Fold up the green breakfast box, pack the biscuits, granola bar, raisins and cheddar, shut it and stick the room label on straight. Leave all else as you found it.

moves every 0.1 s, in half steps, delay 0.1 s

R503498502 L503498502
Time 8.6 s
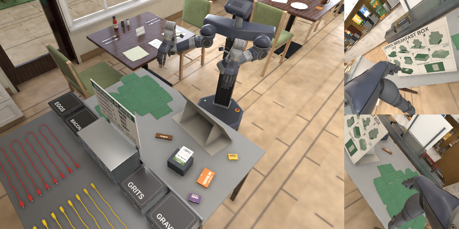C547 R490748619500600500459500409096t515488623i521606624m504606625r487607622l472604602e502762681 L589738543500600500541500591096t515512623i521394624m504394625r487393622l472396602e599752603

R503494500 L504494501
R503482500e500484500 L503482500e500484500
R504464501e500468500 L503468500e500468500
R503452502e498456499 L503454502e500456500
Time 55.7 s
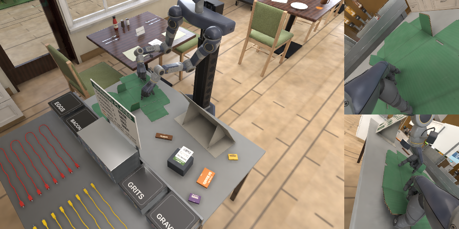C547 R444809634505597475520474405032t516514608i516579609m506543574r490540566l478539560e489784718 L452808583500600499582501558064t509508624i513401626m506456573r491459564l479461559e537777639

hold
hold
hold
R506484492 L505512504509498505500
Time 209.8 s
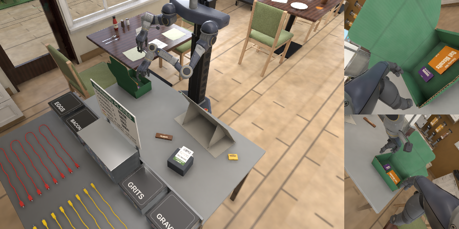C547 R442756671492600504455500411080t515499624i523594625m506594626r490540566l479539560e444741760 L450775600509599489580500560071t515497624i524410625m507411626r490460566l478461560e528756590

L613484464504524501500e606536472
L614484466504524501500e610532480
L616484467506526499500e612532494
L616484467506526499500e609530508
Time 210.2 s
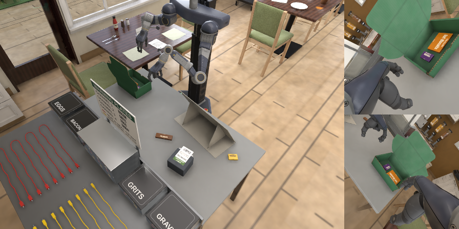C547 R442756671492600504455500411080t515499624i523594625m506594626r490540566l479539560e444741760 L474772593505599491590499544071t515497624i524410625m507411626r490460566l478461560e551764584

L615484468507524501500e606528518
L615484468507524501500
L615484468506524499500
L615484468504524501500
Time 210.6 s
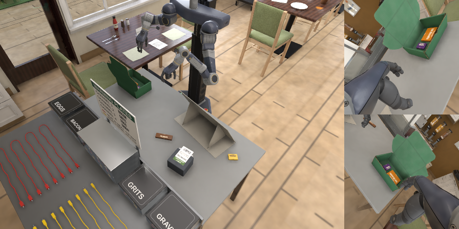C547 R442756671492600504455500411080t515499624i523594625m506594626r490540566l479539560e444741760 L501768585503600494597499525071t515497624i524410625m507411626r490460566l478461560e579772590

L613484467506524502500e585504532
L613484467507526501500e599480520
L605484468506524499500e603464515
L594484472504520501500e589464517
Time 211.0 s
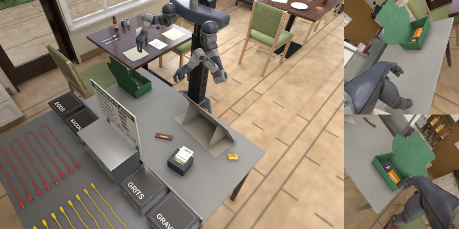C547 R442756671492600504455500411080t515499624i523594625m506594626r490540566l479539560e444741760 L525764578501600497600499507071t515497624i524410625m507411626r490460566l478461560e599769596

L577488477504516501500e560476517
L561490482504512501500
L540494488503508500500
hold
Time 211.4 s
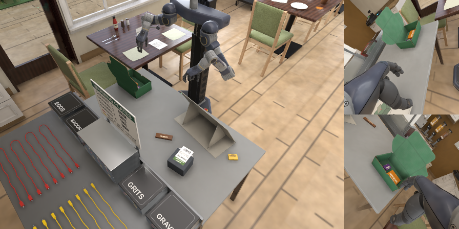C547 R443756671492600504455500411080t515499624i523594625m506594626r490540566l479539560e444741760 L538762575499600500600501498071t515497624i524410625m507411626r490460566l478461560e607766600

L504498501
L502498501
hold
hold
hold
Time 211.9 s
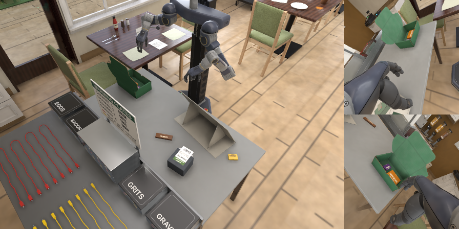C547 R442756671492600504455500411080t515499624i523594625m506594626r490540566l479539560e444741760 L539762574500600500600500497071t515497624i524410625m507411626r490460566l478461560e608766600

R500500503 L499500502
hold
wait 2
B501502501
B503509505
